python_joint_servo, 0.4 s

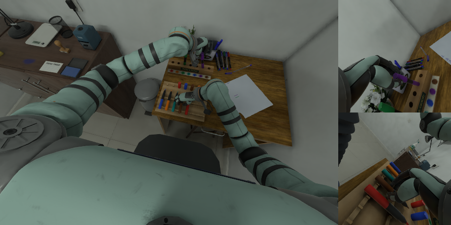R joints 26 12 -30 102 81 -92 -18, 383 23 28, 0 15 -99, 2 99 15, 16, tips 13 25 104, 18 54 105, 3 55 105. L joints 60 27 -47 91 47 -62 49, 597 -25 164, 28 -19 -94, -77 55 -34, 11, tips 13 -27 105, 20 -51 105, 6 -50 105. Torso joints 230. Base. Camera 126 15 577, 33 11 -94, 22 -97 -3
right.servo_j([0.456, 0.217, -0.528, 1.789, 1.406, -1.608, -0.308])
right.gripper.move(0.016)
right.move_thumb(0.013, 0.025, 0.104)
right.move_index(0.018, 0.054, 0.105)
right.move_middle(0.003, 0.055, 0.105)
left.servo_j([1.053, 0.479, -0.828, 1.594, 0.812, -1.079, 0.854])
left.gripper.move(0.011)
left.move_thumb(0.013, -0.027, 0.105)
left.move_index(0.020, -0.051, 0.105)
left.move_middle(0.006, -0.050, 0.105)
torso.move(0.230)
base.move(0.000, 0.000, 0.000)

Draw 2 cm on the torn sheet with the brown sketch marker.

right.servo_j([0.457, 0.216, -0.529, 1.786, 1.404, -1.605, -0.310])
right.gripper.move(0.018)
right.move_thumb(0.013, 0.024, 0.104)
left.servo_j([1.232, 0.389, -0.864, 1.345, 1.066, -1.228, 0.789])
left.gripper.move(0.000)
left.move_thumb(0.013, -0.031, 0.104)
left.move_index(0.020, -0.050, 0.104)
left.move_middle(0.005, -0.047, 0.104)
